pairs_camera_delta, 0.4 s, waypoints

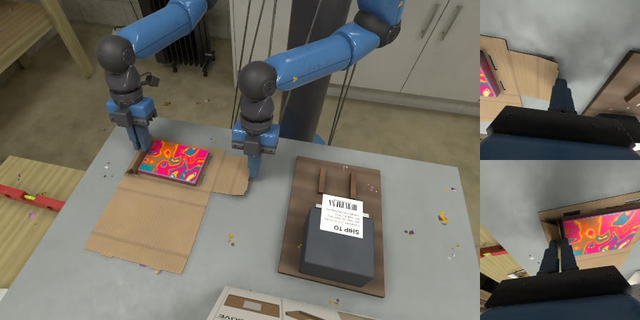R -246 -40 731, 2 78 63, 97 14 -20, 11. L 34 24 693, 0 78 63, 97 16 -20, 0. Base. Camera 1385, -3 -58 -81

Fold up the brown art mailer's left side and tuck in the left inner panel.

R: position x=+1 y=+8 z=+10 rotation rx=-0.1 ry=+0.8 rz=-0.5 grip=-3 | L: position x=-20 y=-9 z=-8 rotation rx=+0.2 ry=-0.6 rz=+1.1 grip=+32 | base forward=+0 left=+0 turn_left=+0.0
